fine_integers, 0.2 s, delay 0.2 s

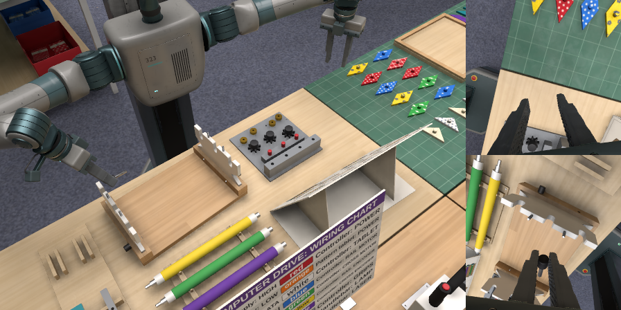R 497 -333 1086, 4 38 -92, -90 -40 -20, 16. L 397 498 1060, 0 0 -100, 87 50 0, 45. Base. Camera 1224 -318 1902, -58 28 -76, 49 87 -6
49726,-33290,108643,-23559,14761,2443,1627,39702,49810,105979,-15742,-27168,28,4530,0,0,0

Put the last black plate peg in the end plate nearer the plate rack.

48231,-42580,107993,-21364,16691,5227,14,39711,49777,105990,-15738,-27159,10,4530,0,11,2
